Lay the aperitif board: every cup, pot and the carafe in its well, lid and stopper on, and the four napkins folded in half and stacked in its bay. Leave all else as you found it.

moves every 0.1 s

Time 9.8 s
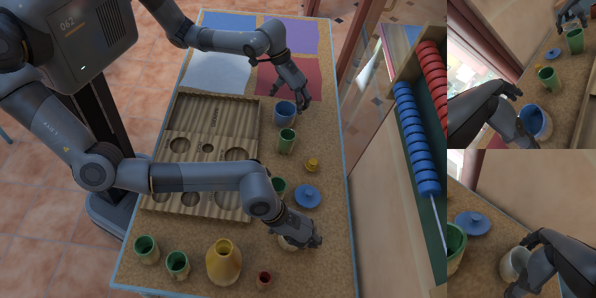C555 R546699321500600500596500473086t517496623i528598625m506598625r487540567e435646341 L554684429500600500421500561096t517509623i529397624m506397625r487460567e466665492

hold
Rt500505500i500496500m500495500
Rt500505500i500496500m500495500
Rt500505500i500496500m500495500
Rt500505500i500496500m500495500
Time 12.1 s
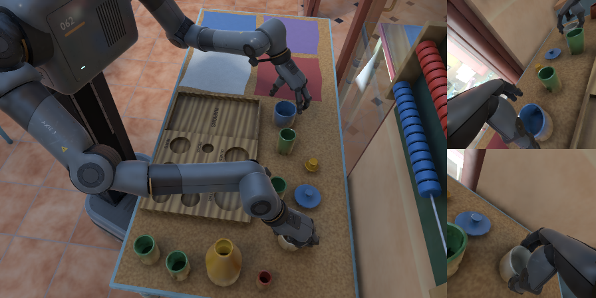C555 R547699322500600500596500473056t517511624i527584625m506582624r487541558e434644338 L555684429500600500421500561096t517509623i529397624m506397625r487460567e466664492

Rm500490499r500501499e499484478
R499500499e500482479
Re501480481
Re503478482
R499501499e504477484
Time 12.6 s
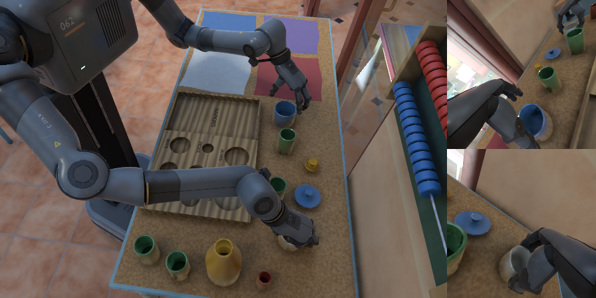C555 R547699322500600500596500473056t517511624i527584625m506582625r487542557e434634327 L554684429500600500421500561096t517509623i529397624m506397625r487460567e466665492

Re505477487
Re506476490
Re507475492
R499501499e508475494
Re508475496
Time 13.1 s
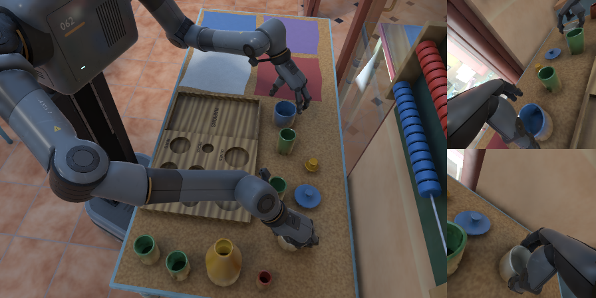C555 R547699322500600500596500473056t517511624i527584625m506582625r487542557e438621322 L554684429500600500421500561096t517509623i529397624m506397625r487460567e466665492

Re510475499
Re512475502
R499500499e510476503
R499500499500500501500e510479505
R499498499e508484504
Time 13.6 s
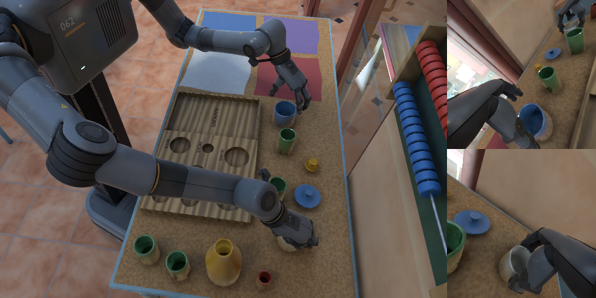C555 R546699322500600500596500473056t517511624i527584625m506582625r487542557e444608323 L554684429500600500421500561096t517509623i529397624m506397625r487460567e466665492

R500494499e503489501
R500487500e499489497
R500480500e498486495
R500474500e496482494
R500468501e497477494
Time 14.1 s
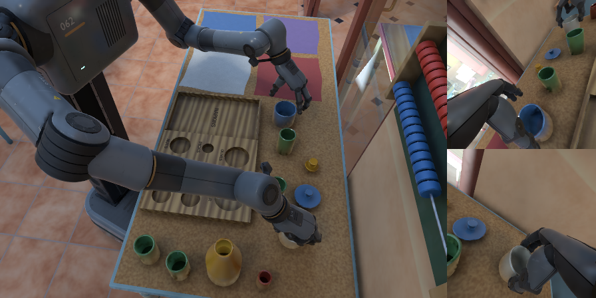C555 R546690321500600500596500473056t517511624i527584625m506582625r487542557e443601321 L555684429500600500421500561096t517509623i529397624m506397625r487460567e466665492

R495464504500502500500e491473490
R488463509500504500500e487472488
R478471516500506500500
R470483523500507500500
R466492526501508501500
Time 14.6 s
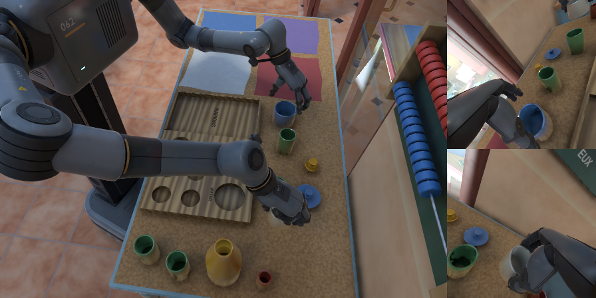C555 R536675330500600499593499464055t517511624i527584625m506582625r487542557e435589314 L554684429500600500421500561096t517509623i529397624m506397625r487460567e466665492

R464497527501509501500e485493490
R464500527500509500500e487493492
R464500528500509500500
R465500528501509501500t500519498r500501499
R465500529501509501500
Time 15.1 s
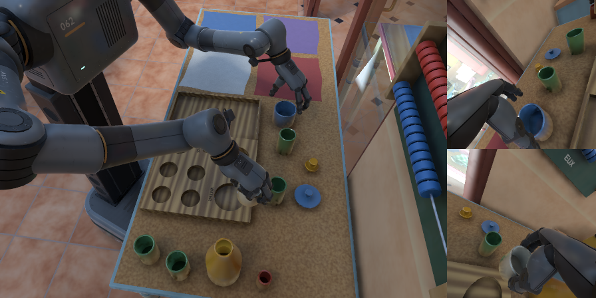C555 R517674344501600500586500448055t517511624i527584625m506582625r486543556e428586310 L554684429500600500421500561096t517509623i529397624m506397625r487460567e466665492

R466501529500509501500e500498500
R467501530500509501500
R467502532500509501500
R467503532500509501500e509506505
R469503532500508500500e512506507
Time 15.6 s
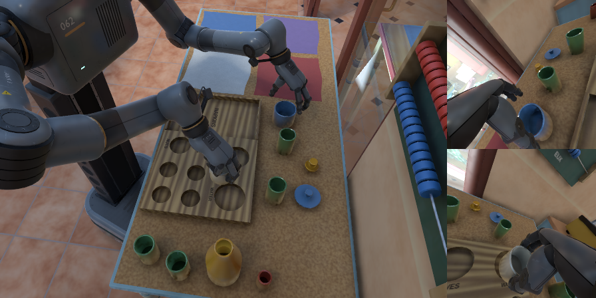C555 R499675361500600500576500435055t516511624i527584625m506582625r486543556e430588311 L554684429500600500421500561096t517509623i529397624m506397625r487460567e466665492

R469503533500508500500e515508509
R469503534500508501500e518510512
R470504534500508501500e521511516
R471504534500508501500
R471503533500508501500
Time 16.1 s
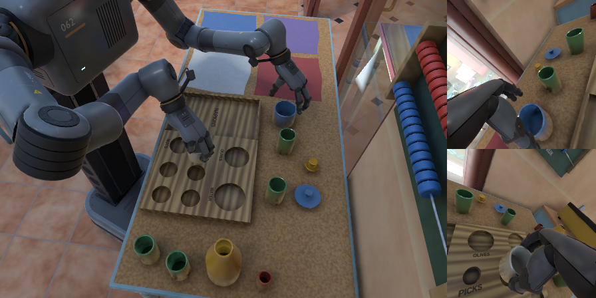C555 R483677379500600500565500424055t516511624i527584625m506582625r486543556e440593317 L554684429500600500421500561096t517509623i529397624m506397625r487460567e466665492

R470503533500508501500e524515524
R471504533499508500500e525512527
R474507529499507500500e521518527
R478512525500506501500e515522523
R484517518500504501500
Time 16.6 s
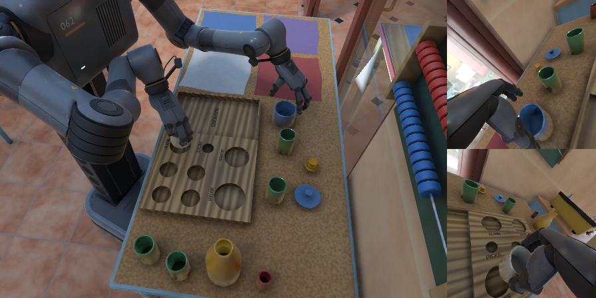C555 R469681395499600499554500416055t516511624i527584625m506582625r486543556e451603330 L555684429500600500421500561096t517509623i529397624m506397625r487460567e466665492

R490521511500502500500
R495520505501501500500t502519498m500490498
R497517502
R499512501
R500508500
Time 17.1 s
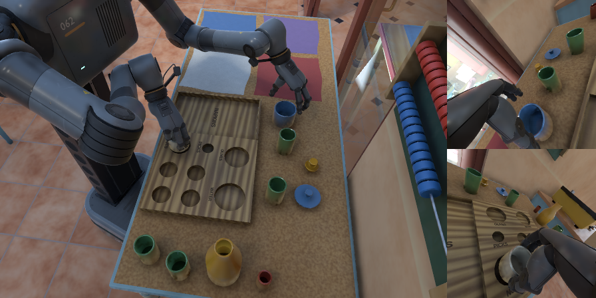C555 R467690397499600500553500415055t517511624i527584625m506582625r486543556e452610335 L554684429500600500421500561096t517509623i529397624m506397625r487460567e466665492

R500504500
hold
hold
R500500501
R500501502
R501502502
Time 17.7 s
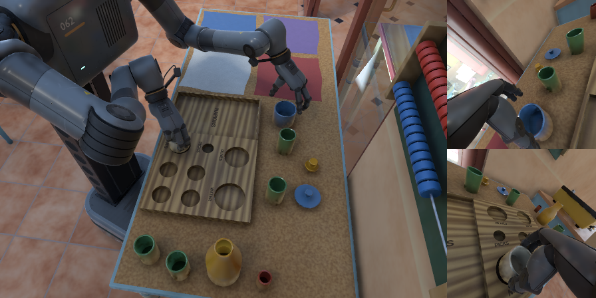C555 R467692397499600500553500415055t517511624i527584625m506582625r486543556e452611336 L554684429500600500421500561096t517509623i529397624m506397625r487460567e466665492

R501502501
R500503500
R499504500
R499505500
R500506500
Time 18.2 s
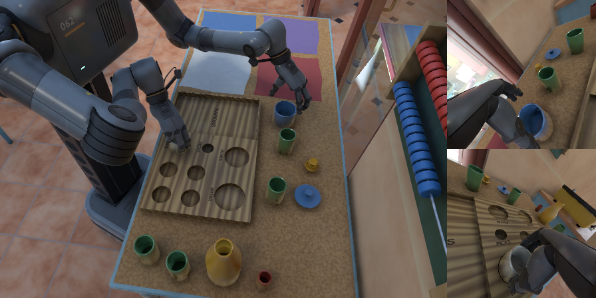C555 R467693397499600500553500415055t517511624i527584625m506582625r486543556e453612336 L554684429500600500421500561096t517509623i529397624m506397625r487460567e466665492

R500506500
R500506500
R500505500e502500504
R500504500
R500503500
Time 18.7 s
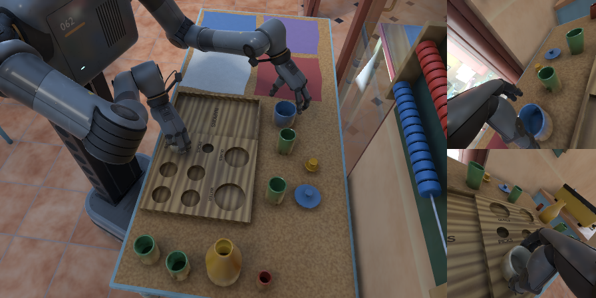C555 R467697398499600500553500415055t517511624i527584625m506582625r486543556e453613337 L554684429500600500421500561096t517509623i529397624m506397625r487460567e466665492

R500503500500500500500
hold
hold
Rt501510499i500495500m500495499 L501502500
Rt500501500i500500501m500499500 L501505500500501500500
Rt500499500i500501500m500501500 L501510500
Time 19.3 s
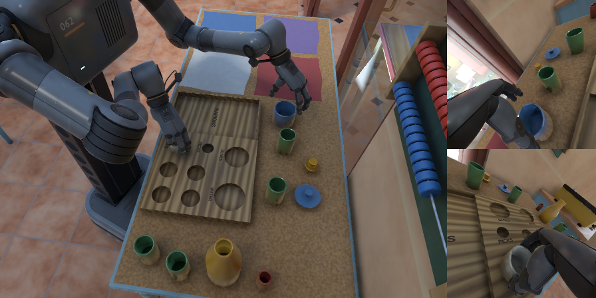C555 R467697398500600499553500415056t517511623i527584625m506582624r486543556e453613337 L555685429500600500421500561096t517509623i529397624m506397625r487460567e466665492

Rt500499500i500502500m500502500 L501514501
Rt500498500i500502499m500502500 L501516500
Rt500498500i500503500m500503500 L501517500
Rt500491500i501508500m500508500r500498504 L501515501
Rt500490500i501509500m500510500r500497506 L501512501
